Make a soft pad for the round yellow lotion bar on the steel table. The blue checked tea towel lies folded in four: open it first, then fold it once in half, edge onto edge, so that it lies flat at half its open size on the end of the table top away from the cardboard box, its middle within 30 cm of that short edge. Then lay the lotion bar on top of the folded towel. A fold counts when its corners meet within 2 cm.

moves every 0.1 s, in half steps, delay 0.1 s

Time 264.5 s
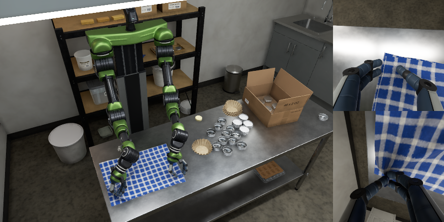C539 R434799435490596473576525561000t500491645i512506647m488503647e421753542 L519800472529590468412513455030t500525646i512478647m488477647e505750584

L493454519t500499500
L496476514
R501496503 L499490506
hold
hold
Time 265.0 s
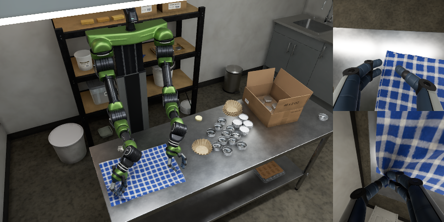C539 R434798436487595471575529559000t500492645i512506647m488503647e422753543 L517793474529590468412513455028t500523646i512478647m488477647e504752585

hold
hold
hold
hold
hold
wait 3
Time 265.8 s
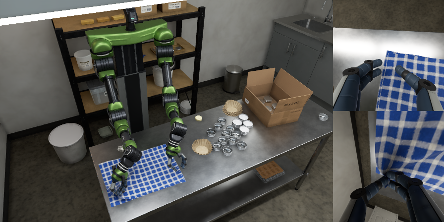C539 R434798436487595471575529559000t500492645i512505647m488503647e422753543 L517793474529590469412513455028t500523646i512478647m488477647e504752585

hold
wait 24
R501498503491500504500
R499500502483500506500
R498502499472500511500
R498502496463500515500
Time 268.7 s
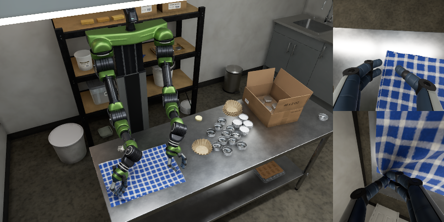C539 R434798435484592464574535557000t500492645i512505646m488503647e422756546 L517793474529590469412513455028t500523646i512478647m488477647e504752585

R498504496457500516500
R499506497455500517500
R499504497455500517500
R499504495455500517500
R499504495460500516500
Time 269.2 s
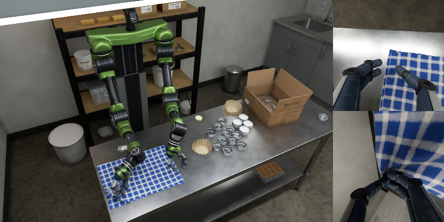C539 R433799433474574438569559542000t500492645i512505646m488503647e422764553 L517793474529590468412513455028t500523646i512478647m488477647e504752585

R499504497469498512500
R500500500481498508500
hold
hold
hold
